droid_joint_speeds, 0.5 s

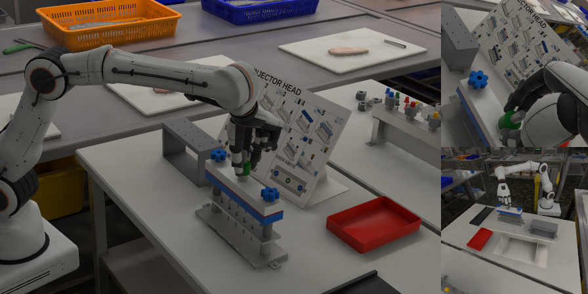R joints 58 19 73 7 98 -110, 479 -408 1061, -1 2 -100, 94 33 0, 24, tips 22 42 177, 35 88 178, 8 88 177, -15 61 79, -31 59 72. Torso joints 383. Base. Camera -518 -1332 1811, 62 63 -46, 72 -69 4

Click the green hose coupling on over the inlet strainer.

[0.00, -0.01, 0.03, 0.01, -0.02, 0.00, 0.94, 0.000, 0.000, 0.000, 0.000, 0.000, 0.000, 0.000, 0.000, 0.000, 0.000, 0.000, 0.000, 0.000, 0.000, 0.000, 0.000, 0.000, 0.000, 0.000]
